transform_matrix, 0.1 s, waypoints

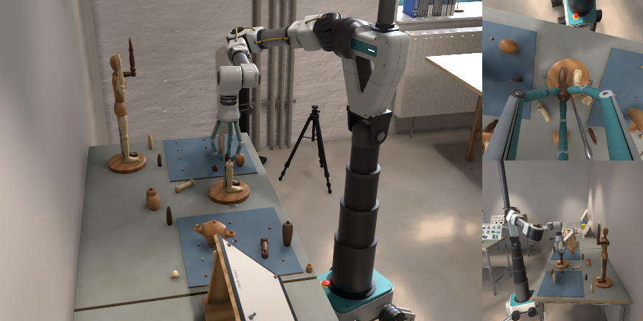R 425 -244 127, 6 4 -100, 64 76 7, 19, tips 0 -12 198, 14 9 198, -16 11 198. Base. Camera 1297 1287 1050, -46 -76 -47, -85 52 0
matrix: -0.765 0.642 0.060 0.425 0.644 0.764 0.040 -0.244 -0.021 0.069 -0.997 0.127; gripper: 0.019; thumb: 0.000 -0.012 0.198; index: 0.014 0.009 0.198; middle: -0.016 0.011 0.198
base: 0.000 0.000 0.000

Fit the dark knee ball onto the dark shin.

matrix: -0.764 0.642 0.058 0.425 0.645 0.763 0.040 -0.245 -0.019 0.068 -0.998 0.122; gripper: 0.005; thumb: -0.001 0.006 0.192; index: -0.015 -0.003 0.186; middle: 0.015 -0.005 0.185
base: 0.000 0.001 0.000
